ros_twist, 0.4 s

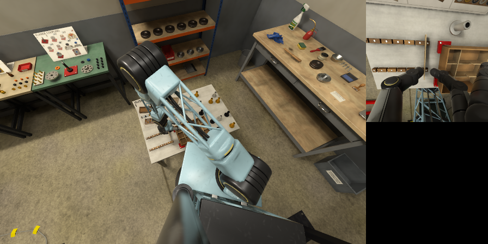R 339 426 136, 5 -8 -100, 56 -82 9, 14, tips 0 -20 176, 30 123 158, 0 18 178, -30 125 157. Base. Head 13 65. Camera 0 218 1136, 42 9 -90, 22 -98 0

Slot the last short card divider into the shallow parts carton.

twist: {linear: {x: -0.004, y: 0.005, z: -0.122}, angular: {x: 0.00, y: 0.00, z: 0.00}}
gripper: {position: 0.014}
thumb: {thumb_x: 0.000, thumb_y: 0.000, thumb_z: 0.000}
index: {index_x: 0.000, index_y: 0.000, index_z: 0.000}
middle: {middle_x: 0.000, middle_y: 0.000, middle_z: 0.000}
ring: {ring_x: 0.000, ring_y: 0.000, ring_z: 0.000}
cmd_vel: {linear: {x: 0.000, y: 0.000}, angular: {z: 0.000}}
head: {pan: 0.00, tilt: 0.00}
